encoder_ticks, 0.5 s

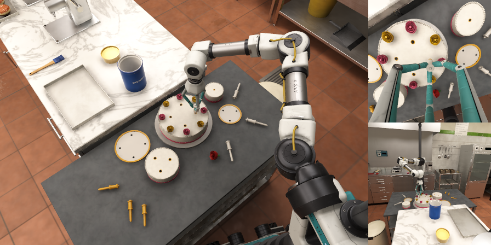R joints 71 121 -92 92 -81 71 4, 170 -698 137, 0 0 -100, -83 55 0, 11, tips 0 -11 199, 12 7 199, -10 6 199. Torso joints 441. Base. Camera 398 22 1258, -12 -50 -86, -96 28 -3
2855,3423,999,3100,1126,2851,2089,11,0,-11,199,12,7,199,-10,6,199,441,0,0,2048

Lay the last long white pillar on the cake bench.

2841,3445,1086,3107,1139,2927,2087,0,0,-1,195,-2,-2,193,4,-1,193,441,0,0,2048
